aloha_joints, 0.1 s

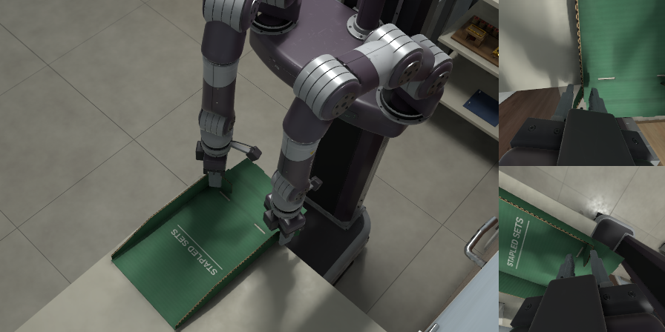R joints -19 45 16 113 1 5 74, 374 -80 939, 0 0 -100, -82 -57 0, 32. L joints -12 49 20 110 0 1 -8, 376 123 907, 0 0 -100, -34 -94 0, 32. Torso joints 850. Base. Camera 964 441 2192, -44 -32 -84, -65 76 5
[-0.207, 0.853, 0.354, 1.913, -0.006, 0.021, -0.132, 0.34, -0.334, 0.793, 0.282, 1.969, 0.016, 0.095, 1.285, 0.34, 0.850, 0.000, 0.000, 0.000]

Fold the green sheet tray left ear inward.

[-0.195, 0.868, 0.327, 1.979, -0.034, -0.032, -0.204, 0.34, -0.313, 0.779, 0.325, 1.932, 0.015, 0.105, 1.116, 0.34, 0.852, 0.000, 0.000, 0.000]
